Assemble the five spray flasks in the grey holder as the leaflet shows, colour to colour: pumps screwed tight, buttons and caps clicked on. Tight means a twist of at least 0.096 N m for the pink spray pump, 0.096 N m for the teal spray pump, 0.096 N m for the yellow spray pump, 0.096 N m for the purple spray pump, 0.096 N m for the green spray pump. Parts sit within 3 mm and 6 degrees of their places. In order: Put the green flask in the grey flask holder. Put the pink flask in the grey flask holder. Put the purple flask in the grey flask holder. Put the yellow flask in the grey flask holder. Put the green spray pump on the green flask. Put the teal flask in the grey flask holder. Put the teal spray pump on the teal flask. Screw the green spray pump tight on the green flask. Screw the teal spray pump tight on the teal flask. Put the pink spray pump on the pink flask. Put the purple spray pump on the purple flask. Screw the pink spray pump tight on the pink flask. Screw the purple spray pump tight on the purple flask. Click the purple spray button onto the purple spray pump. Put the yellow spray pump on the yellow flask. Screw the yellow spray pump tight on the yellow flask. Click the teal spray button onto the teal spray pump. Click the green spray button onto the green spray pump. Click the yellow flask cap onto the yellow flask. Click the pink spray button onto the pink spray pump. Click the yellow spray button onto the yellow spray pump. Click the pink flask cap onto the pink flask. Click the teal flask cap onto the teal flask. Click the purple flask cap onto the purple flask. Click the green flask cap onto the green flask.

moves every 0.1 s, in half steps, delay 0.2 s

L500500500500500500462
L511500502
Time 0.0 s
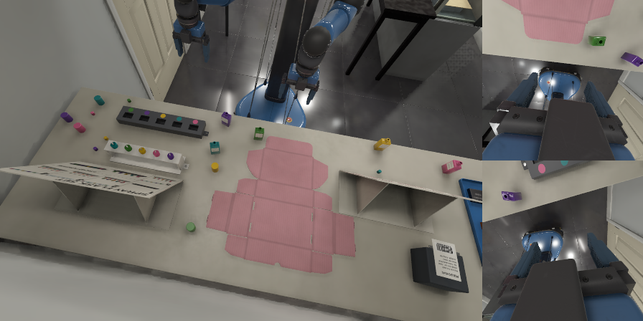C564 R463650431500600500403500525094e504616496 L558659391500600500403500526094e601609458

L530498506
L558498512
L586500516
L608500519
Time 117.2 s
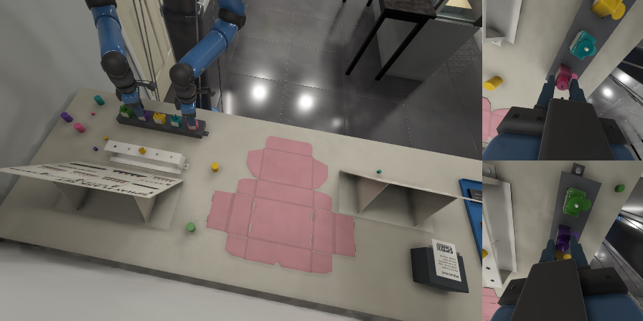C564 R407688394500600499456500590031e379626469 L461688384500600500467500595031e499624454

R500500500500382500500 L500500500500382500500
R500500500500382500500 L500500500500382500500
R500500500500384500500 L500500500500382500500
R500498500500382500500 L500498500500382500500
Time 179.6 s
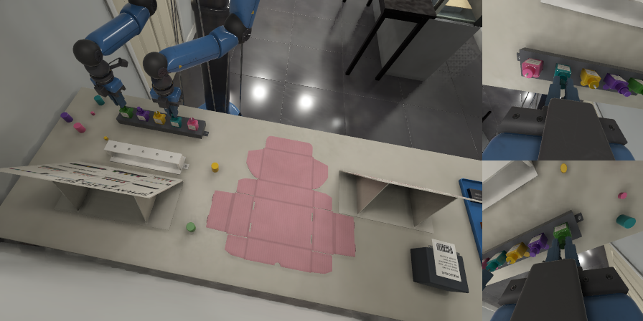C564 R390682398500600500410500543013e415626473 L442682387500600500402500518013e504624438

hold
L500500500
hold
R500500500 L500500500
R500506500 L500506500
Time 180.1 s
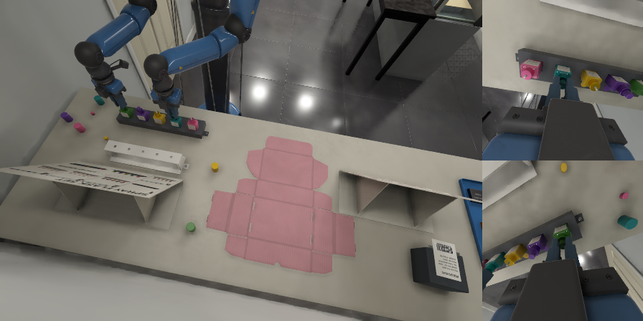C564 R390684398500600500410500543013e415626473 L442683387500600500402500518013e504624438

R500512500 L500512500
R500514500 L500514500
R501516502 L500514500
L500514500
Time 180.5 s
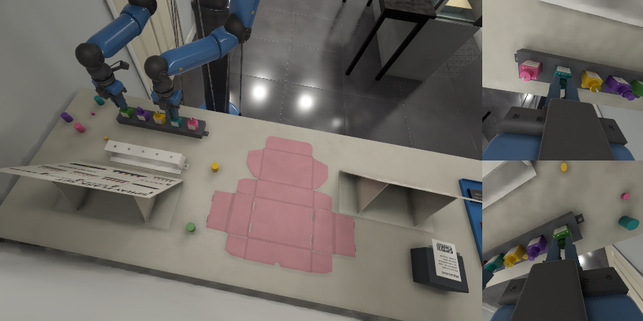C564 R390685398500600499410500543013e415626473 L442685387500600499402500518013e504624437

hold
R500508500 L499508498
R500502500 L500502500
R500498500 L500496500
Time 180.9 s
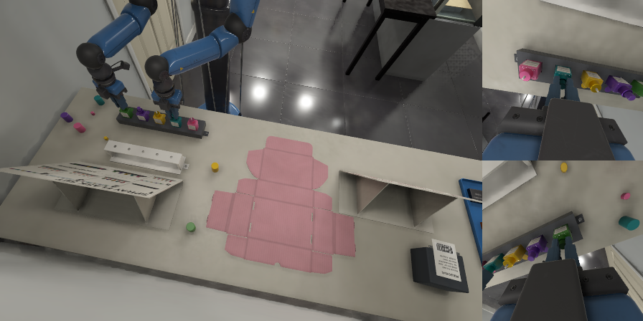C564 R390685398500600499410500543013e415626473 L442685387500600499402500518013e504624437

R501492502 L500492500
R501492502 L500492500
hold
hold
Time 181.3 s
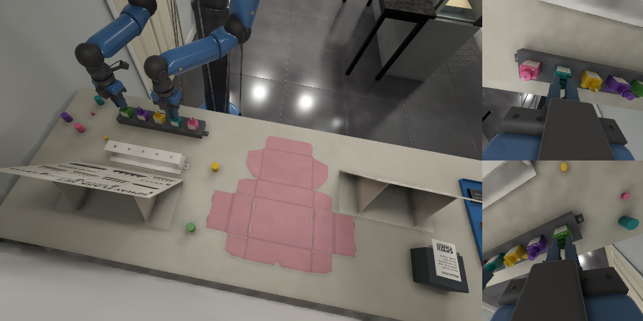C564 R390684398500600500410500543013e415626474 L442684387500600500402500518013e504624438

hold
hold
R500504500 L500502500
R500506500500500500521 L500506500500500500521
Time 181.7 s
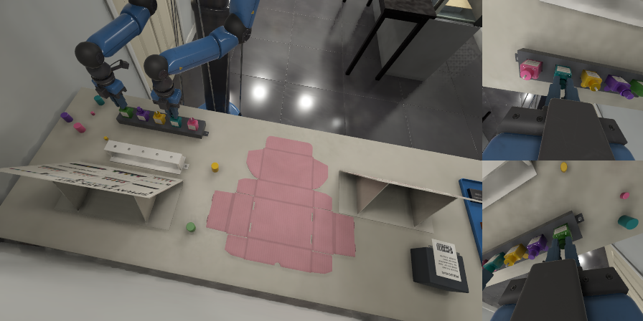C564 R390684398500600500410500543013e415626474 L442684387500600500402500518013e504624438

R500504500
hold
hold
hold
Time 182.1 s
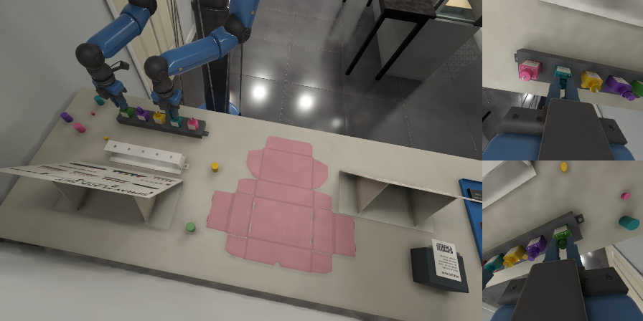C564 R390685398500600500410500543025e415626473 L442685387500600500402500518020e504624438

hold
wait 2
R498478501 L506480498
R493458503500500500505 L513462489500500500516
R474452504 L530462467
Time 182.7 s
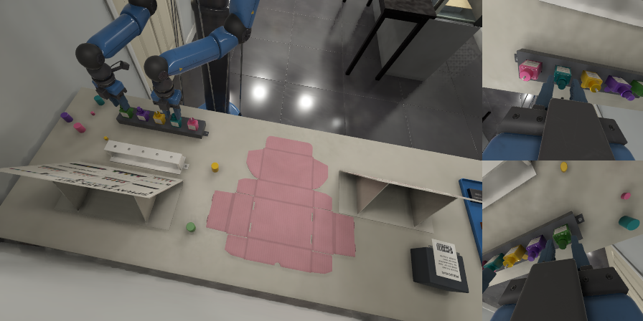C564 R390685398500600500410500543034e415626473 L442684387500600500402500518034e504624438

R453462505 L549476445
R426496509 L566498425
R406534511500500500497 L577520415
R395558512 L581530409
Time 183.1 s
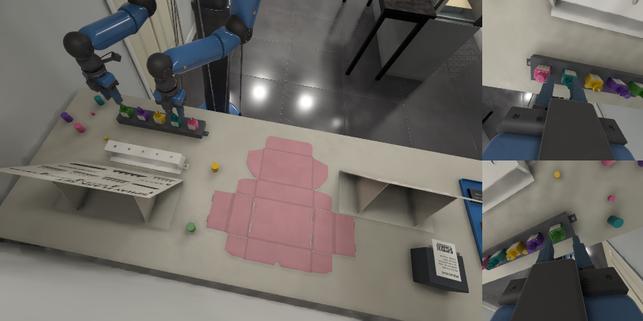C564 R382676399500600499410501543039e414626471 L450678378500600500402500518038e506624435

R394566513501500502500 L581532409
R402564514 L581532409499502498500
R415556513 L580532412
R437540509 L574530418
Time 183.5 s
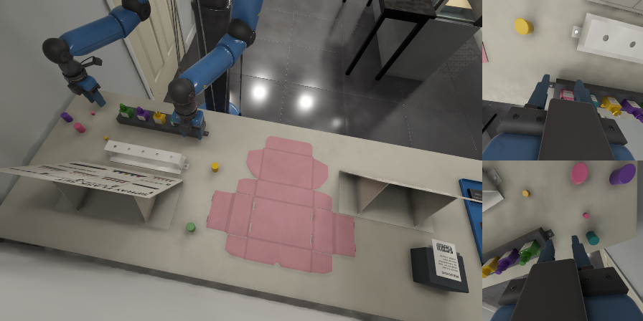C564 R360688402501600500410501543036e408626464 L468684358500600500402500518050e507622426

R462524506 L564526428
R482510503 L546518448
L529510470
L512504487
